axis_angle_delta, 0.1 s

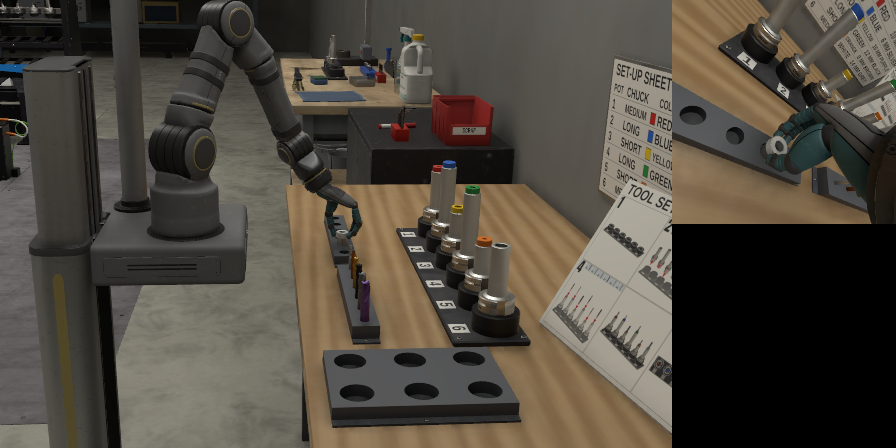R 386 173 51, 0 -1 -100, 96 -28 0, 21, tips 12 21 104, 20 54 106, 5 55 105. Base. Camera 211 -1543 616, 9 95 -30, 100 -9 2

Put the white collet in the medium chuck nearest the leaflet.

position: 0.1 -0.1 2.4; rotation: 0.77 0.22 0.60 0.4; gripper: 0.6; thumb: 0.2 1.3 -0.3; index: -0.1 -0.8 -0.2; middle: 0.0 -0.3 -0.1
